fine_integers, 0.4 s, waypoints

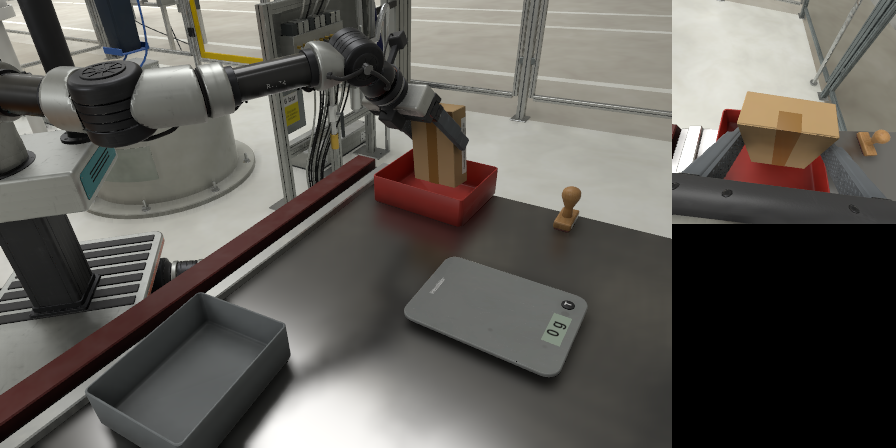R 53 827 135, -34 62 -70, 82 57 10, 98. Camera 896 529 512, -84 9 -54, 15 99 -7
5258,82693,13526,-10823,-21758,-5773,9794

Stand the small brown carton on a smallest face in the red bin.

4514,82720,9518,-11670,-21006,-4968,8818
